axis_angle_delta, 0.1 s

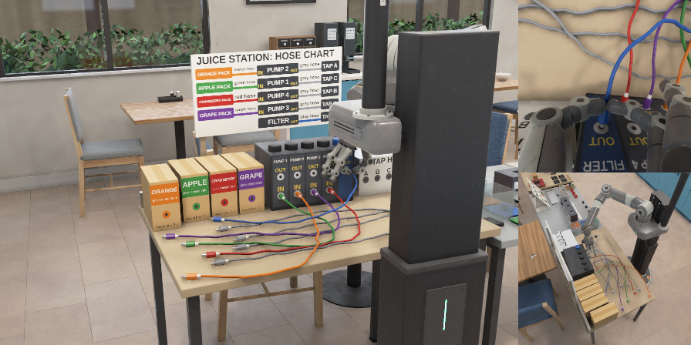R 549 -99 923, 2 11 -99, -9 99 10, 1, tips 0 -11 158, 30 95 176, 0 13 160, -30 94 176. Base. Camera -1181 764 1508, 92 -28 -29, -30 -96 -2

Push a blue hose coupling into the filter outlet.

position: -0.3 0.1 0.2; rotation: -0.01 -0.79 0.61 0.6; gripper: 0.0; thumb: 0.0 1.7 -1.2; index: 0.0 0.0 0.0; middle: 0.0 -2.5 -1.7; ring: 0.0 0.0 0.0
base: 0.0 0.0 0.0
